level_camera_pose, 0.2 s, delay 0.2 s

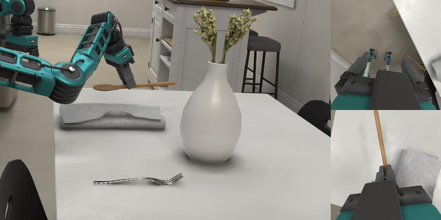R -77 394 1648, 40 88 26, 55 0 -83, 10. L -423 402 1706, 0 100 0, 82 0 -57, 94. Camera 1232, 2 27 96, 100 -8 0
R481598662540588526555500417010 L394601677500600500582500443094

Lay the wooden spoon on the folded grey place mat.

R470600641544588515532500405005
